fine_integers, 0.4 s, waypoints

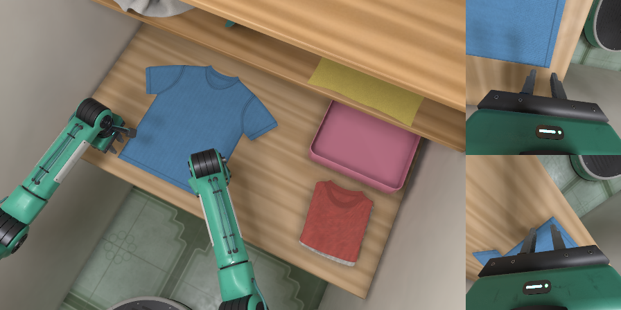R 638 -75 93, 1 0 -100, -81 59 -1, 31. L 661 266 74, -1 0 -100, -100 8 1, 31. Base. Camera 348 -290 1265, 33 16 -93, 38 -93 -2
63823,-7511,9305,-14292,27938,-73,3068,66143,26552,7437,21275,-22983,-69,3071,0,0,0

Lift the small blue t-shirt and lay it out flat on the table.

64247,-4872,5031,-19787,24331,-14,3009,66286,26103,4164,21283,-22996,-41,3012,3,24,5
